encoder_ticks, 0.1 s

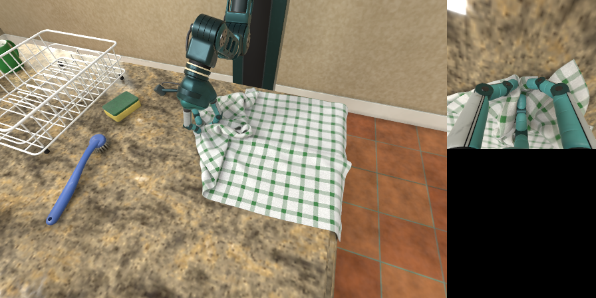R joints -4 30 97 -12 -88 -165, 581 13 16, 1 1 -100, -97 26 -1, 22, tips 0 -16 152, 17 10 152, -20 11 152. Torso joints 675. Camera 988 247 498, -57 -24 -79, -34 94 -4
2003,2393,3147,1915,1045,173,22,0,-16,152,17,10,152,-20,11,152,675

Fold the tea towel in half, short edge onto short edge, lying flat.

2003,2392,3143,1913,1048,173,15,0,-11,152,13,8,152,-17,9,152,674
